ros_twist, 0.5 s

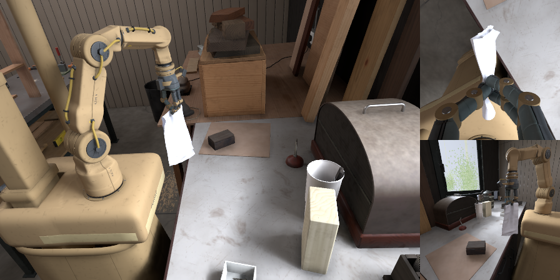R 237 247 259, 1 -1 -100, 87 -49 1, 0, tips 0 -6 123, 10 3 124, -10 4 124. Camera 436 -550 644, -9 84 -54, 99 5 -9

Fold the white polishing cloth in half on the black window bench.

twist: {linear: {x: -0.114, y: 0.087, z: -0.066}, angular: {x: 0.01, y: 0.00, z: 0.69}}
gripper: {position: 0.000}
thumb: {thumb_x: 0.000, thumb_y: 0.000, thumb_z: 0.000}
index: {index_x: 0.000, index_y: 0.000, index_z: 0.000}
middle: {middle_x: 0.000, middle_y: 0.000, middle_z: 0.000}
